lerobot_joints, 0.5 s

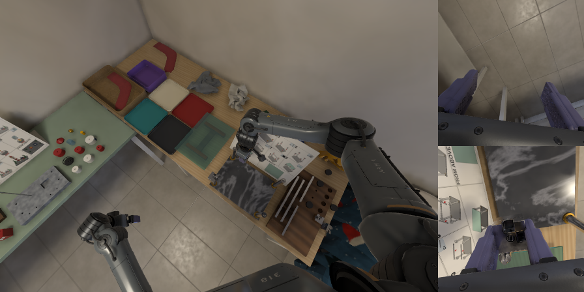R joints 60 35 -91 83 -74 -20 98, 436 -223 224, -8 -5 -99, -61 79 1, 40. L joints -14 -5 23 108 19 -93 -42, 304 395 204, 0 0 -100, 0 100 0, 94. Torso joints 678. Base. Head -17 68. Camera 215 -17 1027, 36 -11 -92, -30 -96 0
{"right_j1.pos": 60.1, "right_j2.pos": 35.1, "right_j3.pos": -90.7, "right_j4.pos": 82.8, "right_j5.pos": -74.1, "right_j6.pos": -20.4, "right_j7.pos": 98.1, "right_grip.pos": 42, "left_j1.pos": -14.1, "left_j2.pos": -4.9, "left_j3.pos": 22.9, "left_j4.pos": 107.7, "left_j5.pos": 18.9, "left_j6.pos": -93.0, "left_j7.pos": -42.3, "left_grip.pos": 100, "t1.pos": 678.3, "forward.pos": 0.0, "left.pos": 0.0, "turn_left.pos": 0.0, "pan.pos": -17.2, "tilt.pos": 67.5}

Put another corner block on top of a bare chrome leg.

{"right_j1.pos": 67.8, "right_j2.pos": 19.5, "right_j3.pos": -100.3, "right_j4.pos": 57.5, "right_j5.pos": -72.6, "right_j6.pos": -8.2, "right_j7.pos": 92.2, "right_grip.pos": 30, "left_j1.pos": -13.9, "left_j2.pos": -5.0, "left_j3.pos": 23.0, "left_j4.pos": 107.5, "left_j5.pos": 18.9, "left_j6.pos": -92.8, "left_j7.pos": -42.4, "left_grip.pos": 100, "t1.pos": 679.8, "forward.pos": 0.0, "left.pos": -0.1, "turn_left.pos": 0.0, "pan.pos": -17.2, "tilt.pos": 67.5}
